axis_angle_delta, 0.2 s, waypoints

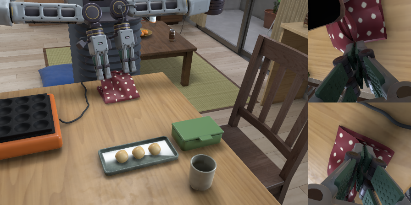R 449 -98 70, 45 6 -89, -89 -8 -46, 2. L 433 9 79, 45 5 -89, -89 -8 -45, 2. Camera 1435 -303 589, -77 33 -54, 36 93 5

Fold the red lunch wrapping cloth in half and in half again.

right position: -2.2 -0.2 -3.0; rotation: 0.11 -0.99 0.00 6.6; gripper: 0.0
left position: -1.8 -0.4 -3.5; rotation: 0.11 -0.99 0.00 6.8; gripper: 0.1
